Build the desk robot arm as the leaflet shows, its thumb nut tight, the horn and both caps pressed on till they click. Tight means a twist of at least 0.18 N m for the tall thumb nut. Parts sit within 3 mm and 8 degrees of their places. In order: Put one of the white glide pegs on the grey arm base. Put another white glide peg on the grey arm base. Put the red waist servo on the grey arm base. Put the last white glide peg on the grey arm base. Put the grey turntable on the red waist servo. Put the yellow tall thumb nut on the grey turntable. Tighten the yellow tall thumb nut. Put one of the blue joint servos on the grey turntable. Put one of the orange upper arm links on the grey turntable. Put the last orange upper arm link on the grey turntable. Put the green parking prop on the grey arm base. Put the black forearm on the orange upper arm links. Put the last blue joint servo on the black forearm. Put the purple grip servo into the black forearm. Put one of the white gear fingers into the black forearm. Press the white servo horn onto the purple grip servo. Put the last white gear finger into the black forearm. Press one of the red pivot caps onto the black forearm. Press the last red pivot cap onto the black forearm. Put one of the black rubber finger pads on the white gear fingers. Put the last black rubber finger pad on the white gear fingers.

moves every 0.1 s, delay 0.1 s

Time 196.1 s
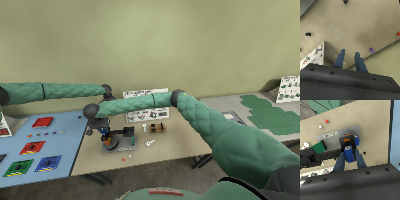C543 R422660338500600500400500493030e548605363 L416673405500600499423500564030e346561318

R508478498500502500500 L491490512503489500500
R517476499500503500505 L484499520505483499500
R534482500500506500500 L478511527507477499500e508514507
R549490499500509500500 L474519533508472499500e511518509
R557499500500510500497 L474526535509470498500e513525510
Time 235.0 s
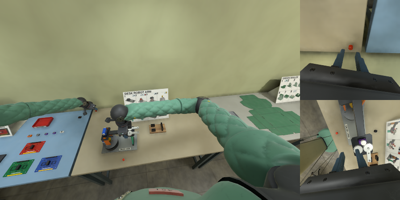C543 R462655329500600500492500600033e583616357 L357700424507591541401501514033e335579301

R487546465
R491552473
R493557480
R494557485
R497553492
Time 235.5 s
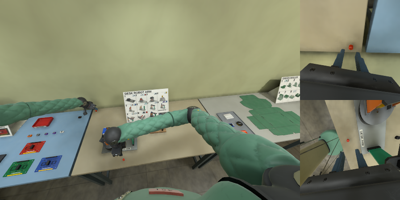C543 R454679313500600500493500600033e574631350 L358700425507591541401501514033e335579301

R499548496
R500537499
R500525500
R500514500
R501506499
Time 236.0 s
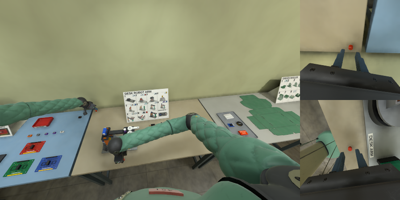C543 R453702311500600500493500600033e574639343 L358700425507591541401501514033e335579301

hold
hold
hold
hold
R501505500
R502511500
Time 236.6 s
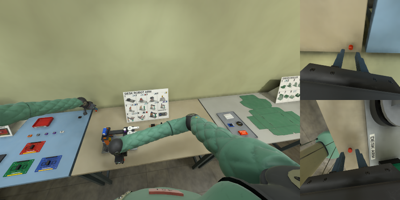C543 R453703311500600500493500600033e574640343 L358700425507591541401501514033e335579302

R503514500
R502513499500500500491
R502508499
R501503498
hold
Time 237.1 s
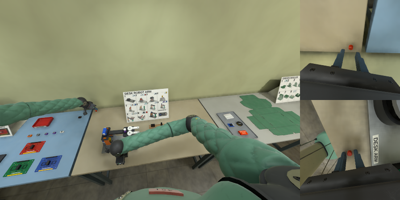C543 R453710311500600500493500600024e575641341 L358700425507591541401501514033e335579301

R501499499501500500476
hold
R501499499500500500500
hold
hold
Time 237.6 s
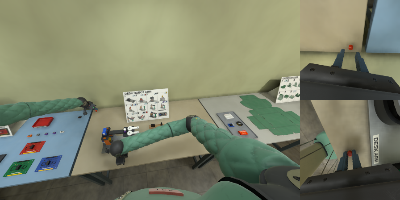C543 R454710311500600500493500600014e574642341 L358700425507591541401501514033e335579302

hold
R501491499
R501482499
R501471499
R501463500
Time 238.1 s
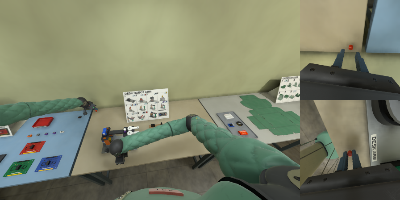C543 R453705311500600500493500600014e574641342 L358700425507591541401501514033e335579302

R502453505
R504447509
R505446513
R506446517
R509448524e507476516
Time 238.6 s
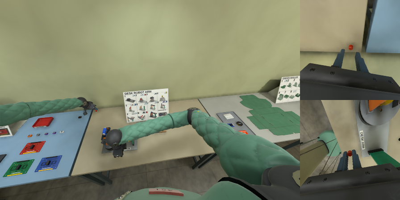C543 R455681315500600500493500600014e575632349 L358700425507591541401501514033e335579301

R512449531
R515455536
R516458541
R516460542
R515465541
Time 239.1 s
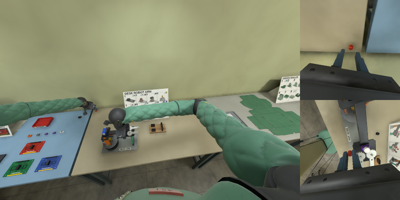C543 R461657333500600500493500600014e582618357 L358700425507591541401501514033e335579301

R513482537
R510502530
R507514519
R503516507
R501512500
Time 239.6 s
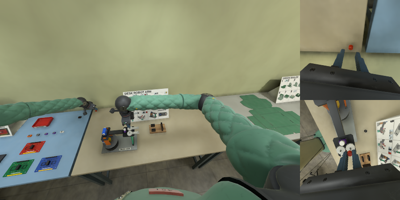C543 R465654348500600500493500600014e590610359 L357700424507591541401501514033e334579301

R500505499
R501501499
hold
hold
hold
R502502499
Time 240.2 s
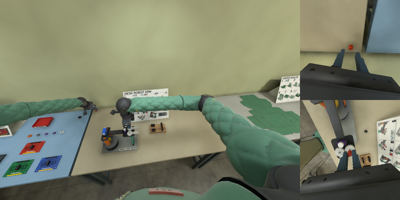C543 R465657349500600500493500600014e590611358 L358700424507591541401501514033e335579301

R502504499
hold
R501500499
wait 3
R501500499
R501502499
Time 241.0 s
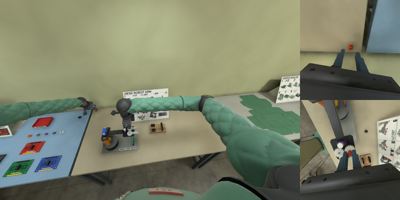C543 R466659349500600500493500600014e591612358 L358700424507591541401501514033e335579301

R501504499
R501505498
R501505498
R501505498
R501504498
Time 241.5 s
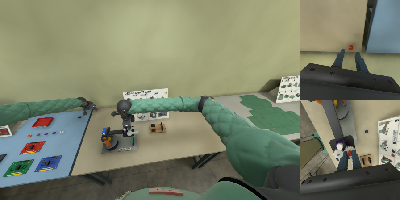C543 R465661349500600500493500600014e591613357 L358700424507591541401501514033e335579301

R501503498
hold
hold
R502501498500500500514 L501504500
R502500498500500500511 L501509500500501501500
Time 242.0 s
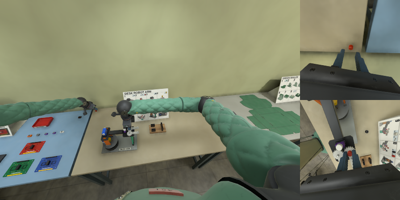C543 R465662349500600500493500600014e591613357 L357700425507591541401501514033e335579301

L501511500e513514512
L501509500500500501491
L501505500
hold
L502498498
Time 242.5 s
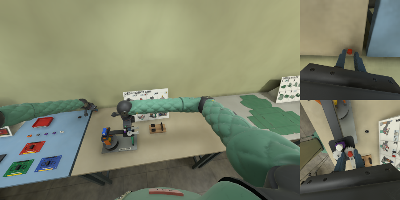C543 R466662348500600500493500600025e591614357 L357706425506591540401500514024e337582303

L502497498500500500476
hold
hold
hold
hold
hold
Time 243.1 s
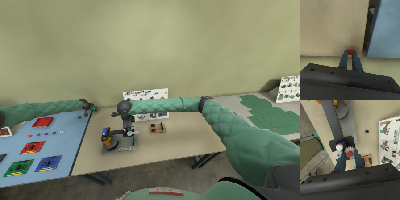C543 R466662348500600500493500600025e591614357 L357706425506591540401501514014e337582303

R501492499 L503491498
R501485501 L505484496
R507481507 L513476489
R514481515500500500510 L522473481
R524488526 L531470474e492482495
R530497534 L538470470500500500500
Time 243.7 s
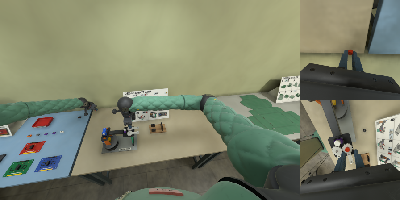C543 R468656351500600500493500600025e594610358 L362698421506591541401500514014e333576300

R535507539 L542470467
R535513539 L542473466
R533521537 L542474465e493493490
R529527532 L542474463e494491492
R521531522 L543476463
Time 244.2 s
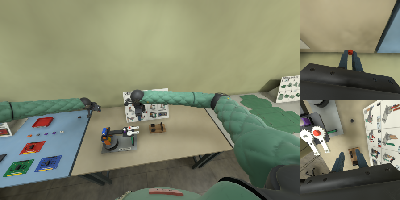C543 R483661371500600500493500600035e609606355 L381684406506591541401500514014e325567291

R513531514 L544477463
R507526507 L545477465
R504519503 L544478466e501499502
R502511500 L545477465e502498504
R501504499 L546476463e502497505
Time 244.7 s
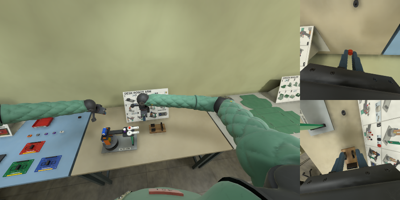C543 R490675378500600500493500600035e613609351 L403672388506591541401500514014e322565286

L544476463e504497508
L543476464
R501499499 L544478465
L545479464
L546479463e511502519
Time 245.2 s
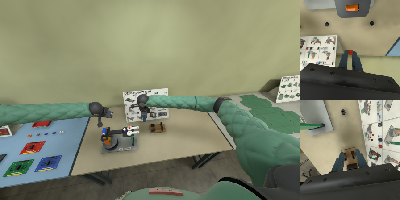C543 R490676378500600500493500600035e613610351 L425660370506591541401500514014e323563288

L546480463e513500523
L546481464
L546483465
L545485464e521508530
L544488463e524509532
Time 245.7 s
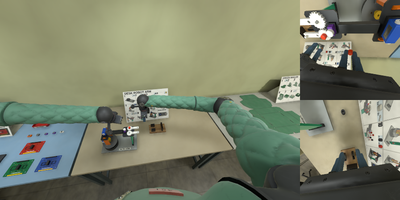C543 R489676378500600500493500600035e613610351 L448651352506591541401500514014e329565298

L540495466e525512531
L535502472e525516528
L524510481e519515520
L513514489
L504512495
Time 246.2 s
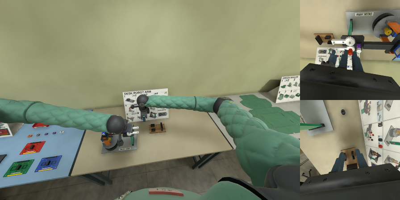C543 R489677378500600500493500600035e612610351 L466650337506591541401500514014e340572312

L502506498
hold
hold
hold
hold
hold
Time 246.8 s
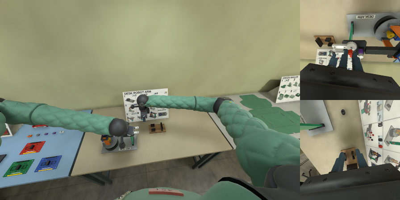C543 R489677378500600500493500600035e612610351 L467654336506591541401500514014e342575313

L500500499
hold
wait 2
L500500499
L499501499
L499501499
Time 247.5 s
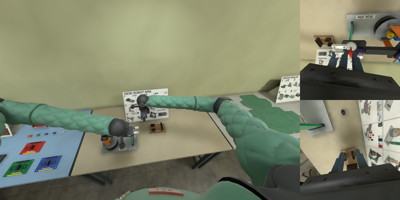C543 R489677378500600500493500600035e612610351 L466654336506591541401500514014e342575312

L499500499
hold
hold
hold
L502500499
L502503500501500499500
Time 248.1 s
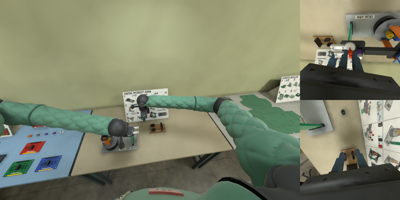C543 R489677378500600500493500600035e612610351 L466655336506591541401500514014e341575311

L502505500
L502505499
L502504498
L501504498
L501504498
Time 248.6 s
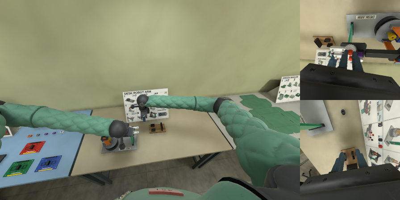C543 R489677378500600500493500600035e612610351 L466658336507591541401501514014e341577311

L501504498
hold
hold
L500502498499500500514
L500500498499500500511
hold
